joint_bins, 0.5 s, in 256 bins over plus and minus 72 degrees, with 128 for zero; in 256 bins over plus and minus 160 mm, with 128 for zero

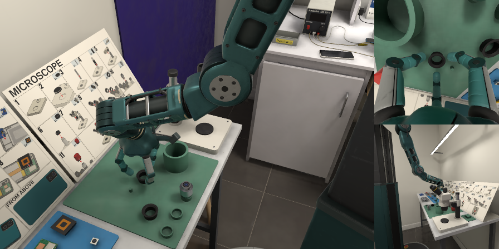R joints -35 11 59 -37 -88 -61, 369 121 33, 0 0 -100, -22 98 0, 52, tips 0 -34 152, 30 17 152, -30 17 152. Torso joints 843. Base. Camera -138 462 677, 55 -55 -63, -72 -69 -1

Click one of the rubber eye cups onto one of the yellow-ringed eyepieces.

128 131 116 128 135 133 90 128 128 128 128 128 128 128 128 128 128 128 128 128
